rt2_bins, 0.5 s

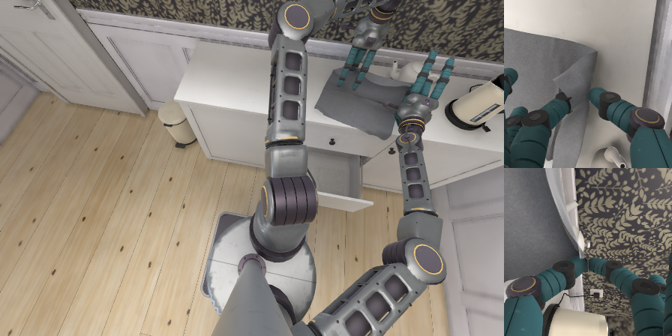R 557 882 1017, 22 97 -8, 1 7 100, 0, tips 0 -17 230, 37 142 224, 0 10 231, -37 124 232. L 279 996 991, 0 10 -100, 8 99 10, 0, tips 0 16 233, 37 -125 232, 0 -10 236, -37 -124 232. Camera -37 66 1734, -7 36 -93, 98 19 0

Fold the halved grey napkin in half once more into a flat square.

0 119 93 124 131 129 142 255 128 128 128 128 128 128 128 128 128 128 128 128 119 96 126 132 128 128 255 128 128 128 128 128 128 128 128 128 128 128 128
